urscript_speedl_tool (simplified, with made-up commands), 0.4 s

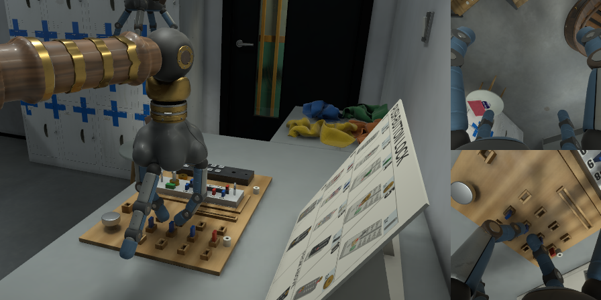R -87 350 610, 0 100 0, 95 0 -32, 10, tips 0 -14 179, 146 0 157, 0 15 179, -145 0 159. L -261 117 1330, 0 100 0, -7 0 -100, 195, tips 0 110 179, 110 0 179, 0 -110 179, -110 0 179. Camera 402, 1 34 94, 100 -3 0

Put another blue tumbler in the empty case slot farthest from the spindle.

right: speedl(in_tool([-0.004, 0.000, 0.020, 0.00, 0.00, 0.00]), a=5)
right: rq_move(242)
right: set_thumb([0.000, 0.000, 0.000])
right: set_index([0.000, 0.000, 0.000])
right: set_middle([0.000, 0.000, 0.000])
right: set_ring([0.000, 0.000, 0.000])
left: speedl(in_tool([0.001, 0.000, 0.001, 0.00, 0.00, 0.00]), a=5)
left: rq_move(0)
left: set_thumb([0.000, 0.000, 0.000])
left: set_index([0.000, 0.000, 0.000])
left: set_middle([0.000, 0.000, 0.000])
left: set_ring([0.000, 0.000, 0.000])
